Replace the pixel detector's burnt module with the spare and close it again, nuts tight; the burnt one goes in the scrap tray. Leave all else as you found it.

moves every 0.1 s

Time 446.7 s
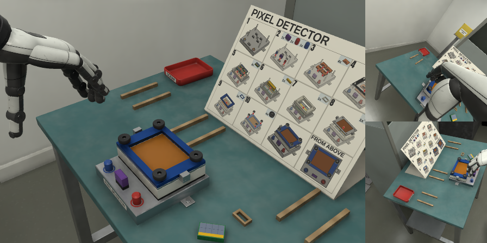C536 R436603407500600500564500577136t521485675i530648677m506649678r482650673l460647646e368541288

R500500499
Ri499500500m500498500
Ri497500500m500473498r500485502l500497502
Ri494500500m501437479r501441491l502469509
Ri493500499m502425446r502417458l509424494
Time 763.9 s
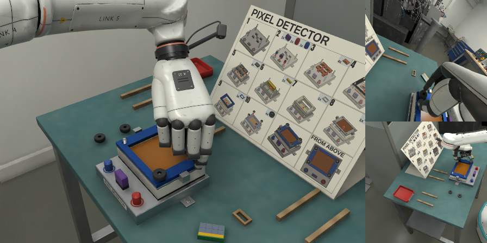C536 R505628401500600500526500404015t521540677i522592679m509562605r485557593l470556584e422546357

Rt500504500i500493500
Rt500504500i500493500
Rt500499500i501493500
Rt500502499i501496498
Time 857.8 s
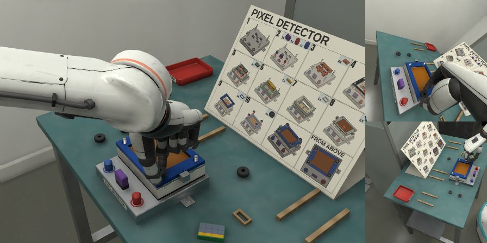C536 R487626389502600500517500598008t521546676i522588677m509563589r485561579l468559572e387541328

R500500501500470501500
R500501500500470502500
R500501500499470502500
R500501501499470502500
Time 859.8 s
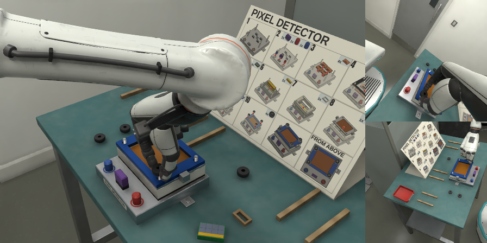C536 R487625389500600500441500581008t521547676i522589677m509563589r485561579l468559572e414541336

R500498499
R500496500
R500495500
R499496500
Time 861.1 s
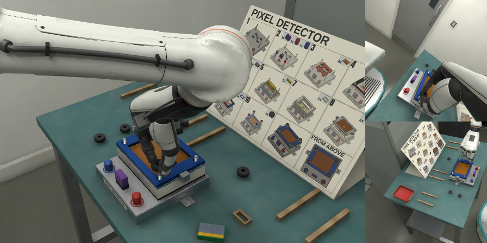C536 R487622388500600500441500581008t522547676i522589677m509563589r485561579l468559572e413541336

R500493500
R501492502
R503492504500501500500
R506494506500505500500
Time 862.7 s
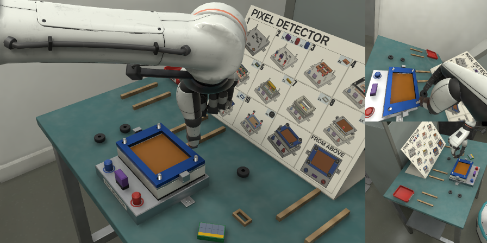C536 R505618406499600499504501600008t522547676i522589677m509563589r485561579l468559572e414541337

R515500515501518498500
R515500514501518498500
R515499514500518498500
R515499515500518498500
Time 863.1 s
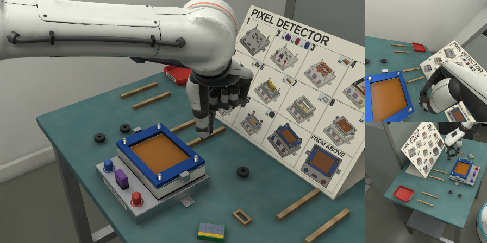C536 R512618413499600498531502595008t522547676i522589677m509563589r485561579l468559572e414541338

R514499516501518498500
R515499516501518498500
R515501516501518498500
R513506515501518499500
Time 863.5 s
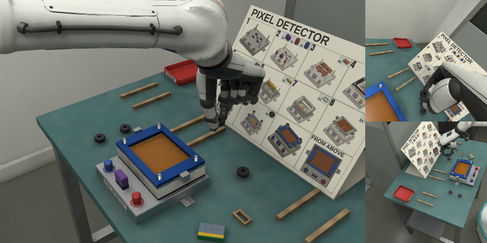C536 R518619420499600499556501583008t522547676i522589677m509563589r485561579l468559572e415541340

R511510512500518499500
R507514507500517498500
R504516503500516498500
R501517500500514498500
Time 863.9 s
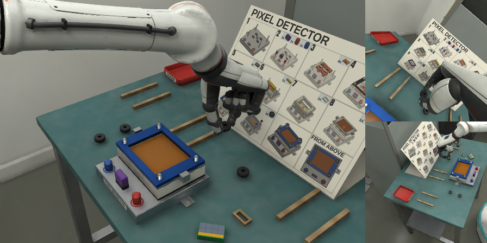C536 R522626423498600499575502566008t522547676i522589677m509563589r485561579l468559572e416542342

R500517499500512498500
R500517499500508499500
R500516500
R499516499500500499500
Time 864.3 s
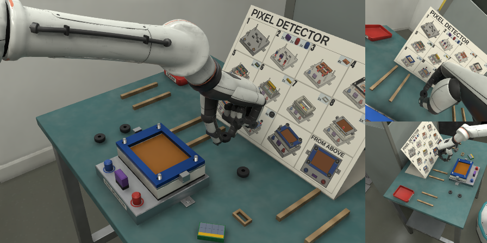C536 R522634423499600499581501559008t522547676i522589677m509563589r485561579l468559572e416542343

R498515498
R498514498
R499512499
R499510500
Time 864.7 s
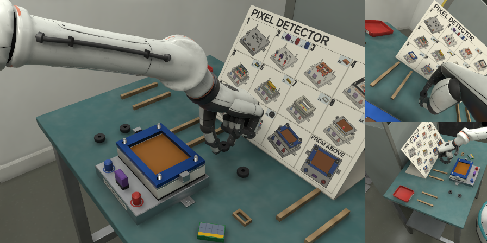C536 R521640423500600499581501559008t522547676i522589677m509563589r485561579l468559572e417542344

R498508500
R499507499
R500506499
R500504500
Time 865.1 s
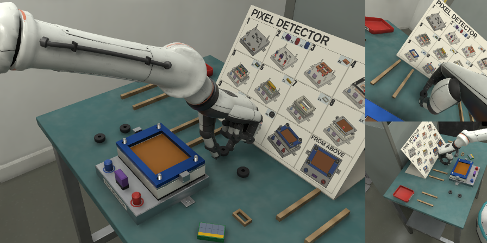C536 R521643423500600499581501559008t522547676i522589677m509563589r485561579l468559572e418542344

hold
hold
hold
Rt500509497i501491498
hold
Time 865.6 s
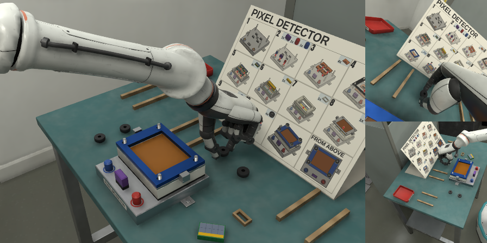C536 R521643423500600499581500559008t522547676i522590678m509563589r485561579l468559572e418542344

R499498498
hold
hold
hold
R500500500
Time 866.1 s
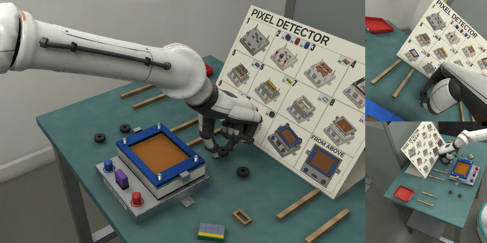C536 R521643423500600499581500559008t521547676i522590678m509563589r485561579l468559572e418542344

R501501499
R501502499
R500502499
R499502500
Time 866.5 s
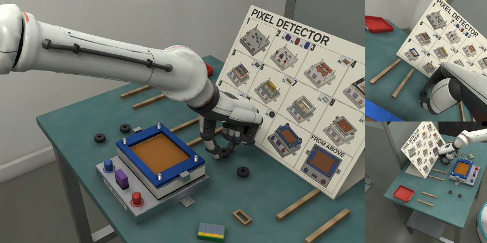C536 R522644423500600499581500559008t521547676i522590678m509563589r485561579l468559572e418542345

R499502500
hold
R500500500
R500500500
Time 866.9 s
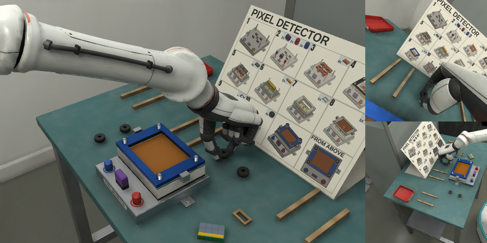C536 R522645423500600499581501559008t521547676i522590678m509563589r485561579l468559572e419543345

hold
R500500499
R500501499
hold
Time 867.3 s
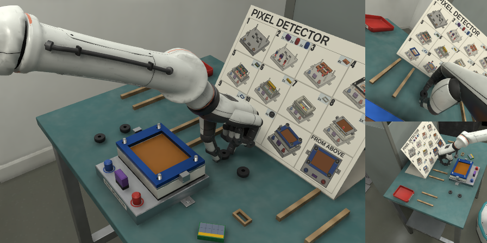C536 R522646423500600499581501559008t521547676i522590678m509563589r485561579l468559572e419543345

R500500499
R500500499
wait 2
R499500499
R499501499
hold
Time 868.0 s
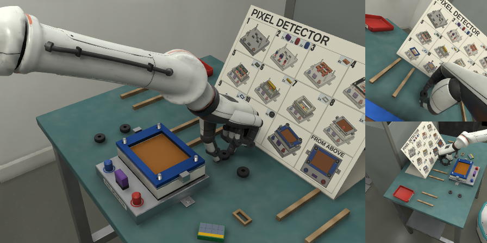C536 R522646423500600500581500559008t521547676i522590678m509563589r485561579l468559572e419543345

R499499499
hold
hold
R500499500
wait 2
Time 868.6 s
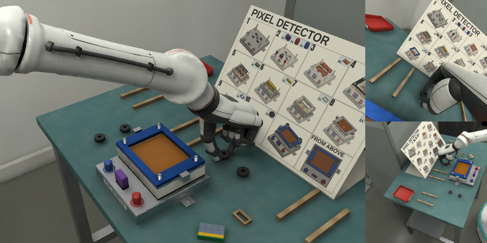C536 R522646423500600499581500559008t521547676i522590678m509563589r485561579l468559572e419543345

Rt501506499i501493499
Rt500502500i500498500
Rt500499500i500501500
Ri500501500
Rt500498500i500502500
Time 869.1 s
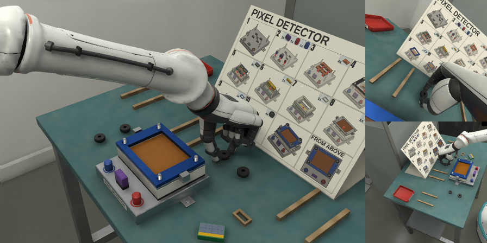C536 R522646423500600499581500559010t521545676i522591678m509563589r485561579l468559572e419543345

Rt500498500i500503500
Rt500492500i500507500m500500503r500499502l500499502
Ri500508500m500499507r501496505l501497504
Rt501494500i500507500m500499505r501495506l502497508
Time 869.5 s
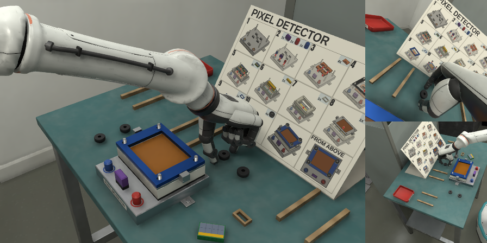C536 R522646423500600499581500559020t521539676i522597678m509563592r486559582l468558575e419543345

Ri499505500m500497507r500498508l501499505
Rm500500509r500500506l501500503
Rt500499500m500500509r500500503l500500502
Ri500499500m500502505r500500503l500500502
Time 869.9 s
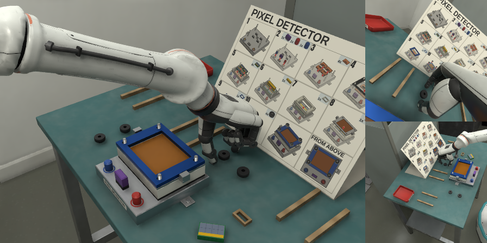C536 R522646423500600499581500559024t522536676i521603678m509561604r486557590l469556581e419543345

Rm500500502r500500503l500500502
Ri500498500m500500501l501500502
Ri500497500r500500502l501500502
R499498499i500497500
R499493499i500497500l500499501
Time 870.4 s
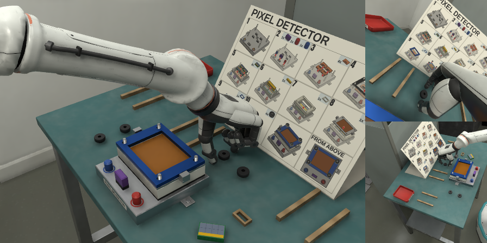C536 R522646423500600499581500559023t522536676i521600678m509561605r486557594l470556584e419543345

R499486499
R499480500i500498500
R499476501i500498500
R500471501
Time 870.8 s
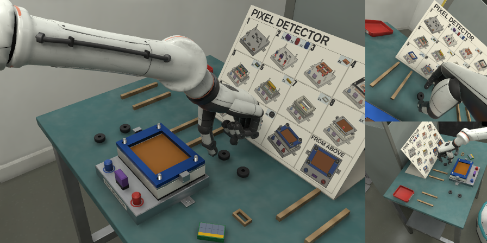C536 R521638423500600500581500559023t522536676i521598678m509561605r486557594l469555584e417542343

R501467500t500497500i500501500
R499465500
R494466499t500496500i500503500
R484471496t500495500i500505500
